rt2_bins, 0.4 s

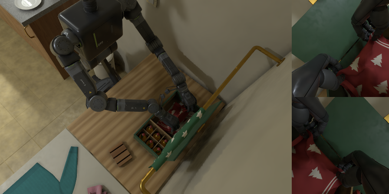R 650 -21 864, 33 0 -94, 90 29 31, 0, tips 16 45 122, 22 60 126, 3 58 125, -12 52 122, -27 54 110. L 650 135 863, 33 -1 -94, -90 30 -32, 0, tips 17 -45 121, 23 -60 125, 4 -58 125, -12 -53 122, -27 -54 109. Base. Camera 690 -449 2052, -23 35 -91, 75 66 7

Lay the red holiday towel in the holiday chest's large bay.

0 133 128 122 128 127 128 255 128 128 128 128 128 128 128 128 128 128 128 128 128 128 128 133 129 122 128 127 128 255 128 128 128 128 128 128 128 128 128 128 128 128 128 128 128 128 128 128
